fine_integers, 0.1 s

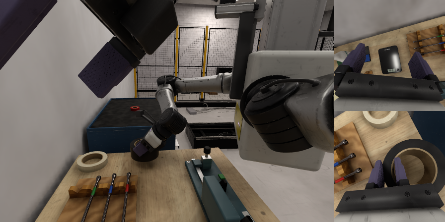R 421 58 984, 70 9 -71, 13 -99 0, 24. L 286 463 1309, 61 34 -72, 10 -93 -36, 94. Base. Camera 155 578 1315, 28 -91 -30, -95 -30 1
42127,5759,98445,-28485,-1922,-11833,2400,28569,46266,130883,-26092,401,-9136,9400,0,0,0

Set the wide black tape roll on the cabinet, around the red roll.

42164,5754,100700,-28506,-1940,-11851,32,28582,46269,130873,-26091,402,-9136,9400,-3,4,-1
